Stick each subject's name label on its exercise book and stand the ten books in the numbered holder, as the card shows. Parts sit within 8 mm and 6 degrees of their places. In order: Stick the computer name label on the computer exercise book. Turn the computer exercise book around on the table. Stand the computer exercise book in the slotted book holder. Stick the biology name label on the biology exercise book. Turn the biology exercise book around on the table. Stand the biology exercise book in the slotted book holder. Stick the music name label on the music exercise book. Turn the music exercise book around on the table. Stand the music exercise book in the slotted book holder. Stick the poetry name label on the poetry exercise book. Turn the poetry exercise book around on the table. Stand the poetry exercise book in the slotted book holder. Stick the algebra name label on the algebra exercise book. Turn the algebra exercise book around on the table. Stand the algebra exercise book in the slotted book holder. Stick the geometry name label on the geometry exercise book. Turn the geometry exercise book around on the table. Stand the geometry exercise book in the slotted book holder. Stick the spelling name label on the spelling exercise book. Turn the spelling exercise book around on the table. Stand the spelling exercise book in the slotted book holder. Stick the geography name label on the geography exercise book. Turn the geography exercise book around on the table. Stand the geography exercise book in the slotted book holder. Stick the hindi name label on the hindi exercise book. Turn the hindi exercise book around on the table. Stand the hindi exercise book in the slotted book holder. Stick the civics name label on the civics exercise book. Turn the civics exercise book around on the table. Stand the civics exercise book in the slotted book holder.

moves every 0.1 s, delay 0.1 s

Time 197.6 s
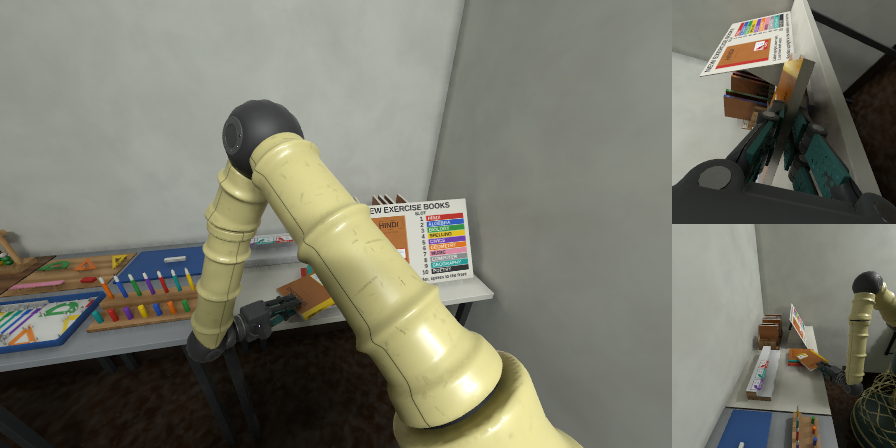C527 R468631380573519566486598487011e474510344 E471528

R498486502500500504500
R497470506501500508500e525470496
R496457514503501517500e542459497
R495451523507503523500e550456496
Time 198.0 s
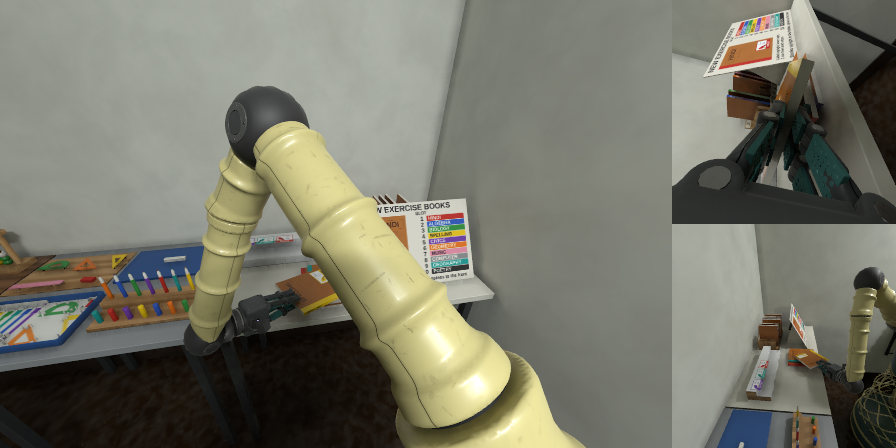C527 R467625381572523566481597488011e479504343 E471528

R491450529509506528500e555460497
R489453531509507531500e557467499
R490456532509508533500e558474501
R491458533508510533500e558481504
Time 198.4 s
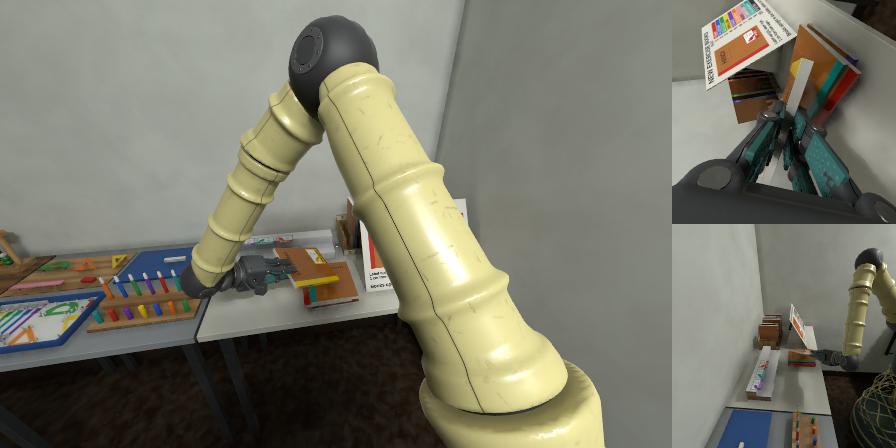C527 R464605393562544565442582501010e503487342 E471528

R493458534504511532500e561487506
R496457535500511531500e564492508
R500457537496510529500e565500511
R505458538491509527500e564508514
